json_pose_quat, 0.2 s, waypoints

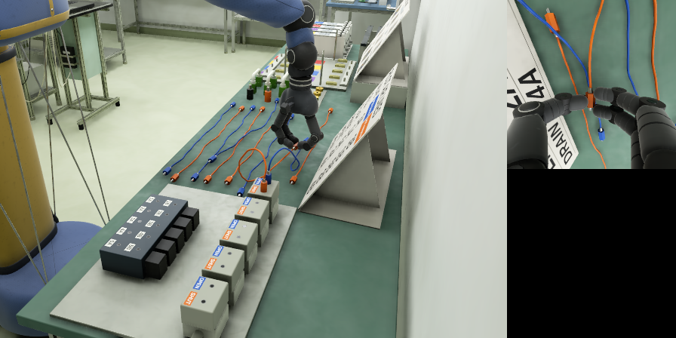R 1004 -73 40, 1 1 -100, -92 39 0, 7, tips 0 -17 158, 15 12 160, -15 13 160. Camera 1176 -1233 622, -22 84 -49, 97 26 2
{"arm": {"position": [1.004, -0.073, 0.040], "rotation": [0.004, -0.551, 0.835, 0.000], "gripper": 0.007, "thumb": [0.000, -0.017, 0.158], "index": [0.015, 0.012, 0.160], "middle": [-0.015, 0.013, 0.160]}}

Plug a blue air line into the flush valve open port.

{"arm": {"position": [0.996, -0.049, 0.041], "rotation": [0.004, -0.608, 0.794, 0.001], "gripper": 0.000, "thumb": [0.000, -0.009, 0.154], "index": [0.015, 0.004, 0.156], "middle": [-0.015, 0.005, 0.156]}}
